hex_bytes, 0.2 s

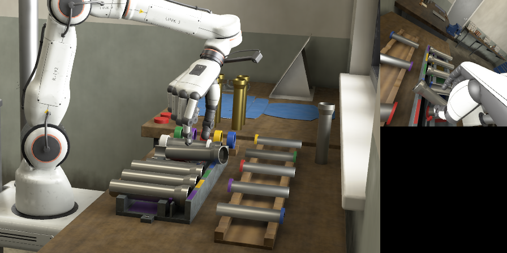R 36 391 1579, 0 100 1, -59 0 -81, 31, tips 21 30 177, 22 103 178, 9 62 106, -14 57 93, -30 56 84. Camera 495, 1 23 97, 100 -5 0

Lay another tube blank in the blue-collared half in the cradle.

81C80E864800809821C60800800800800800800800800800800800800800800800
